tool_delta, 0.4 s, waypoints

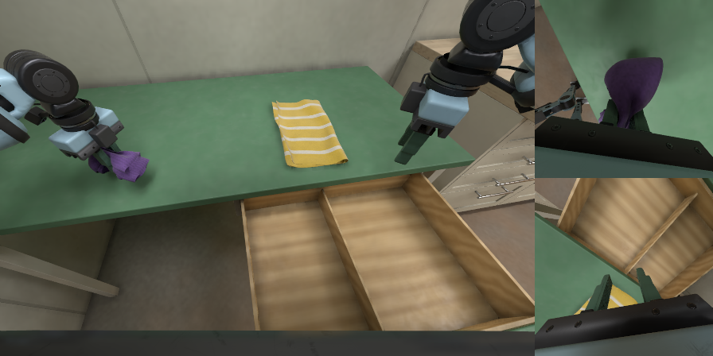R 263 264 286, 0 100 0, -48 0 -87, 44. L -366 361 336, 1 100 0, 30 0 95, 16. Base. Head 0 51. Camera 1245, 0 78 63, 100 0 0

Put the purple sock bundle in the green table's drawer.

R500500500 L356484504501498483492 B500500500
